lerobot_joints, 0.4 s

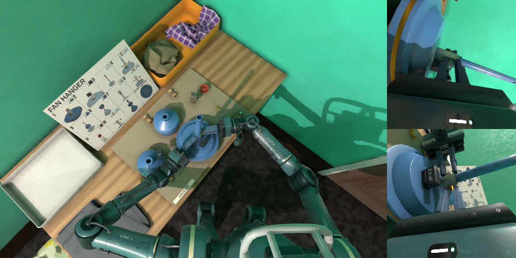R joints 59 -2 -61 50 -49 59 12, 501 202 116, -22 97 -11, 10 14 99, 12. L joints 51 83 -88 123 83 30 82, 455 238 118, 81 -59 0, 9 13 99, 18. Torso joints 295. Base. Camera 210 221 1059, 30 2 -95, 8 -100 0
{"right_j1.pos": 59.5, "right_j2.pos": -2.5, "right_j3.pos": -61.4, "right_j4.pos": 49.8, "right_j5.pos": -49.2, "right_j6.pos": 58.7, "right_j7.pos": 11.5, "right_grip.pos": 11, "left_j1.pos": 50.7, "left_j2.pos": 83.5, "left_j3.pos": -88.4, "left_j4.pos": 122.7, "left_j5.pos": 83.4, "left_j6.pos": 29.9, "left_j7.pos": 81.6, "left_grip.pos": 16, "t1.pos": 295.5, "forward.pos": 0.0, "left.pos": 0.0, "turn_left.pos": 0.0}

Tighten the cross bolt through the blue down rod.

{"right_j1.pos": 59.5, "right_j2.pos": -2.4, "right_j3.pos": -61.4, "right_j4.pos": 49.8, "right_j5.pos": -49.2, "right_j6.pos": 58.7, "right_j7.pos": 11.5, "right_grip.pos": 0, "left_j1.pos": 49.9, "left_j2.pos": 83.4, "left_j3.pos": -87.6, "left_j4.pos": 122.6, "left_j5.pos": 82.7, "left_j6.pos": 29.9, "left_j7.pos": 125.6, "left_grip.pos": 16, "t1.pos": 295.5, "forward.pos": 0.0, "left.pos": -0.1, "turn_left.pos": 0.0}
